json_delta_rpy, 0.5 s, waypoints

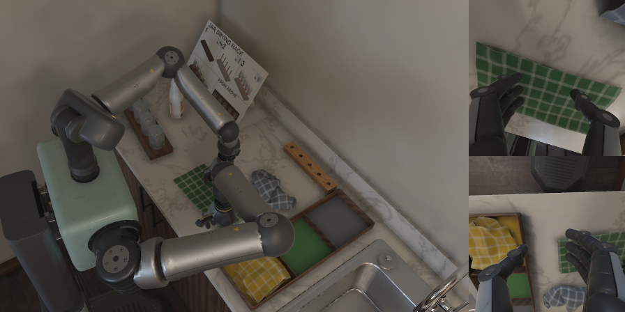R 411 -73 1013, 0 1 -100, -22 98 1, 61, tips 0 -40 145, 23 38 147, 0 39 147, -23 38 147. L 508 135 949, -6 4 -100, 45 -89 -6, 77, tips 0 49 145, 23 -47 147, 0 -47 147, -23 -46 147. Base. Camera 22 -751 2320, 33 55 -76, 90 -44 8

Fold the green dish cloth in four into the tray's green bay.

{"right": {"position": {"x": 3.4, "y": 18.9, "z": -3.6}, "rotation": {"roll": 0.0, "pitch": 0.1, "yaw": 1.0}, "grip": 0.49, "index": {"index_x": 0.0, "index_y": 0.4, "index_z": 0.0}, "middle": {"middle_x": 0.0, "middle_y": 0.4, "middle_z": 0.0}, "ring": {"ring_x": 0.0, "ring_y": 0.4, "ring_z": 0.0}}, "left": {"position": {"x": -1.7, "y": 2.4, "z": -5.4}, "rotation": {"roll": -1.1, "pitch": -2.7, "yaw": -12.8}, "grip": 0.62, "thumb": {"thumb_x": 0.0, "thumb_y": 0.4, "thumb_z": 0.0}, "index": {"index_x": 0.0, "index_y": 0.2, "index_z": 0.0}, "middle": {"middle_x": 0.0, "middle_y": -0.4, "middle_z": 0.0}, "ring": {"ring_x": 0.0, "ring_y": -0.4, "ring_z": 0.0}}, "base": {"forward": -0.1, "left": 0.2, "turn_left": 0.0}}
